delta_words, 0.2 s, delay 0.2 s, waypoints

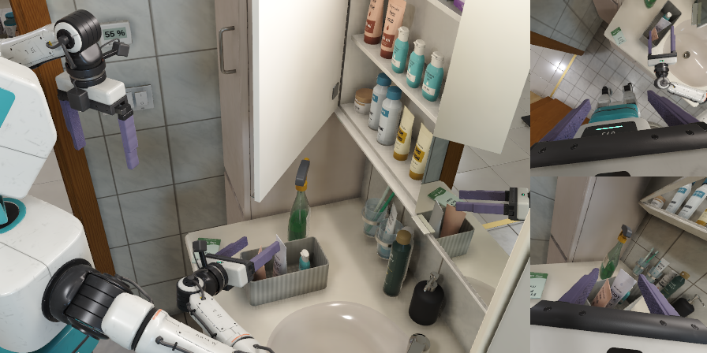R -12 989 952, 56 24 79, 82 -32 -48, 89. L -323 652 888, 0 100 0, 88 0 -47, 128. Camera 1170, 0 63 78, 100 0 0

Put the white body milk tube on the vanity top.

R right 1 down 5 tipaway 8 cw 25 tipleft 13 L right 0
